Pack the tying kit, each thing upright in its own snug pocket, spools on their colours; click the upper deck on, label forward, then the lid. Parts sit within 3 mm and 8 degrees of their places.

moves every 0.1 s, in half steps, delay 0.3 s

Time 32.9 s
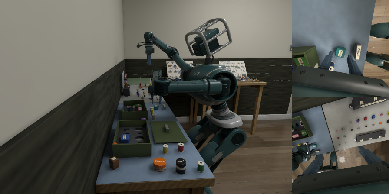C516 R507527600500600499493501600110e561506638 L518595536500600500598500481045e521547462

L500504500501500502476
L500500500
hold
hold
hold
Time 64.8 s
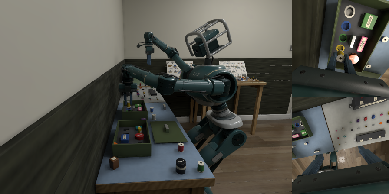C516 R507527600500600499493501600110e561507638 L472582496500600500599500511022e524541445

hold
hold
L500518500
L500538500e500512496
L499546498
L499540498
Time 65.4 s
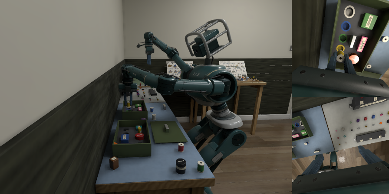C516 R507527600500600499493501600110e561507638 L472582497500600500599500510022e524541445

L502530499
L500520500
L500514500
L500510500
L500506500
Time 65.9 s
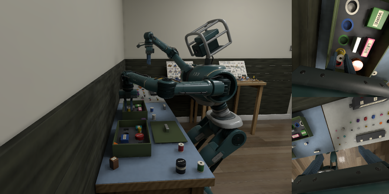C516 R507527600500600499493501600110e561507638 L472592496500600500599500511022e524545444

hold
hold
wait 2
L500508500
L500514500500500500515
L500512500500500500507
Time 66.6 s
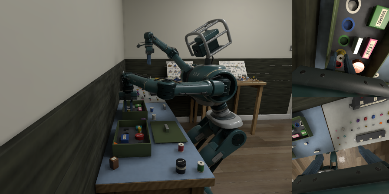C516 R507527600500600499493501600110e561507638 L472594496500600500599500511022e524547443

hold
hold
L502494499
L502474499
L504452500
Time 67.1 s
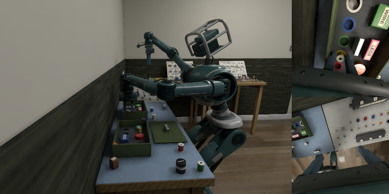C516 R507527600500600499493501600110e561507638 L472596496500600500599500511029e524548443

L526446493
L552452485500498500505
L575470478500496500500e524486439
L592486474502496499500e528490434
L598498473501496497500
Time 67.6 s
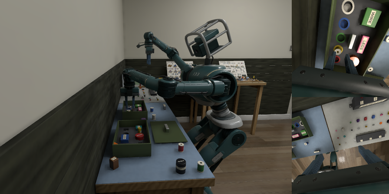C516 R507527600500600499493501600110e561507638 L476587495500600500599500511029e525544442

L598502473499496498500
L592502474499496498500
L583506478
L557508486501498497500
L533510492
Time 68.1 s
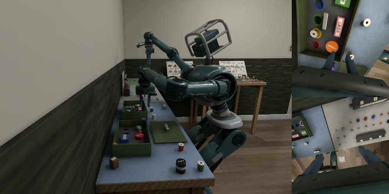C516 R507527600500600499493501600110e561507638 L501584489499600500599501514034e532543425

L514506496
hold
hold
hold
hold
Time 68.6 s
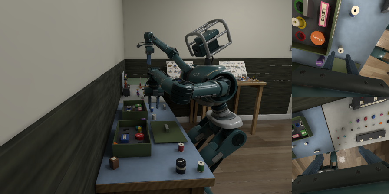C516 R507527600500600499493501600110e561507638 L512585486500600500599500515034e537544418

L502522499
L502544499
L500556500
L500554500
L501542502
L501526502
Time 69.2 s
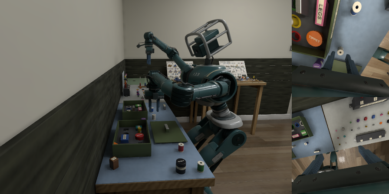C516 R507527600500600499493501600110e561507638 L512592486500600500599500516034e537547417

L500512500
L500504500500498500478
hold
L500500500500500500500
hold
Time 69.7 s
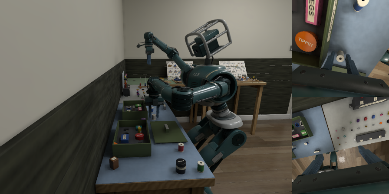C516 R507527600500600499493501600110e561507638 L512600486500600500599500516034e538552417

hold
hold
L500494500e500492500
L500468500e498478501
Re500500500 L498440504e494466506
L482420520
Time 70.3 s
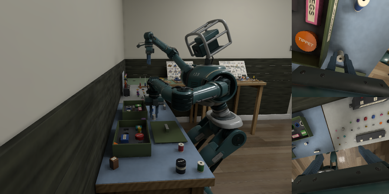C516 R507527600500600499493501600110e561507638 L512600486500600500599500516021e538552417

L463416539500502500500
L438434564
L419458582500502500500
L411478592498504501500
L409488593499504503500
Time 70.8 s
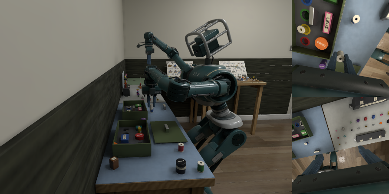C516 R507527600500600499493501600110e561507638 L506582492500600500599500515021e534543422

L408496596e475480621
L409502593502502503500
L419508582500504504500
L431516570
L454522547
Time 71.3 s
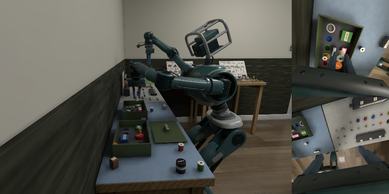C516 R507527600500600499493501600110e561507638 L482577516502600500599498513021e523537452

L476526522
L490518506
L496508500500500500500
hold
hold
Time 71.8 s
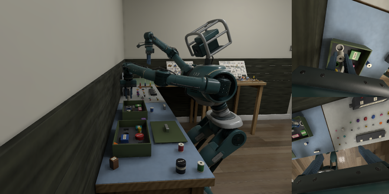C516 R507527600500600499493501600110e561507638 L469582529501600500599499511021e523538478

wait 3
L500518500
L500538500
L500546500
L498540501
L500530500
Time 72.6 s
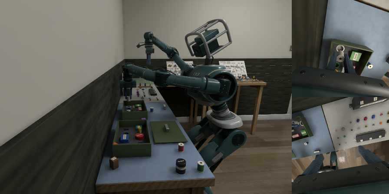C516 R507527600500600499493501600110e561507638 L469583529501600500599499511021e523539479

L500520500
L500512500
L500510500
L500508500
hold
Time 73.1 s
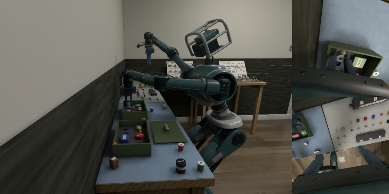C516 R507527600500600499493501600110e561507638 L469593529501600500599499511021e522544477

hold
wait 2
L500506500
L500512500500500500514
L500510500500500500507
hold
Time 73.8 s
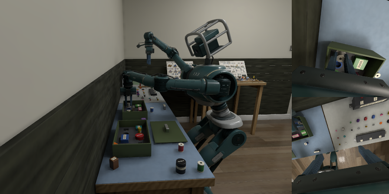C516 R507527600500600499493501600110e561507638 L469595529501600500599499511021e522545477

L500500500
L500496500
L500470500
L507442500
L538434505500502500500e499462475
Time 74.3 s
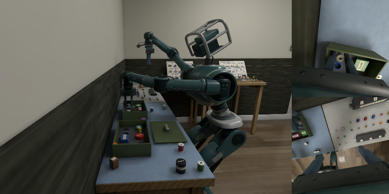C516 R507527600500600499493501600110e561507638 L469596529501600500599499511028e522546477

L571442508e496466455
L602468510500502500500e497482441
L621496510502504499500
L629514512501504497500
L630520514
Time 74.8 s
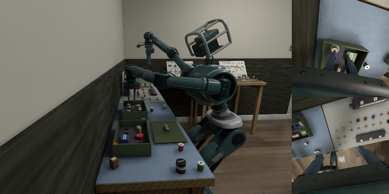C516 R507527600500600499493501600110e561507638 L477583531500600500599500510028e522539472

L630524514499502498500
L628524514499504498500e499508498
L618524513
L601524511501502497500
L571522508501502497500
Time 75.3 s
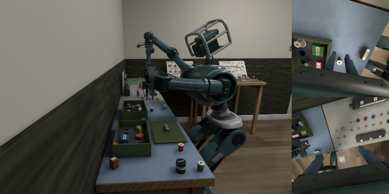C516 R507527600500600499493501600110e561507638 L510585535499600500600501508028e521542462

L540514504
L518508503
hold
hold
hold
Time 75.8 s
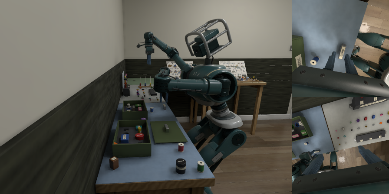C516 R507527600500600499493501600110e561507638 L532591538500600500600500506028e521544464

hold
L502522499500502500500
L501542497500504500500
L499542498
L500528500
L500514500
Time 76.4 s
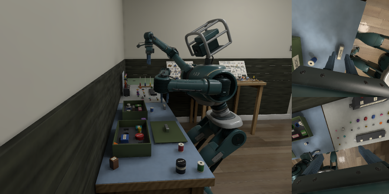C516 R507527600500600499493501600110e561507638 L533593538500600500600500505028e521545465

L500504500500500500479
hold
hold
hold
hold
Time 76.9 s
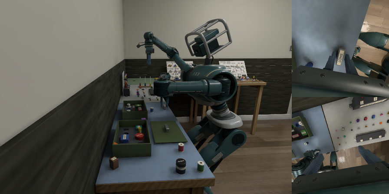C516 R507527600500600499493501600110e561507638 L533600538500600500600500504028e521549464

hold
L499496498
L495480484
L490462464
L478460429
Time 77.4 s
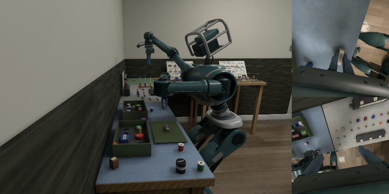C516 R507527600500600499493501600110e561507638 L533599538500600500600500504015e521549464

L469466399
L463476382500498500500e527488378
L463482377
L462484376
L463486377497500499500
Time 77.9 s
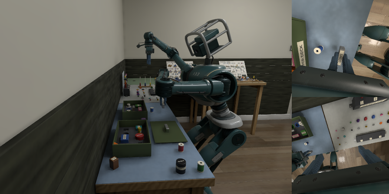C516 R507527600500600499493501600110e561507638 L528591520500600501600500504015e523546449

L462486376
L462486376
L463486377500498500500
L461486379
L460486377e571494440
